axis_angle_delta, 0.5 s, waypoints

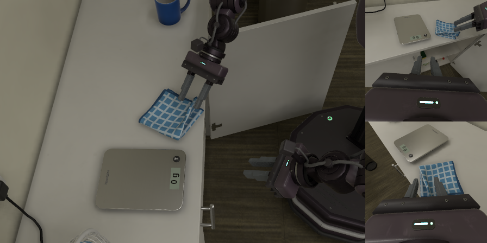R 491 -335 795, 76 16 -62, 21 -98 -1, 41. L 542 -61 853, 29 -75 -59, -93 -37 0, 22. Camera 898 213 1734, -31 -45 -84, -75 66 -8

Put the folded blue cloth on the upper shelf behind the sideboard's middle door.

right position: 2.2 1.7 -1.4; rotation: -0.88 -0.34 0.32 5.0; gripper: 3.8
left position: 0.0 0.0 0.0
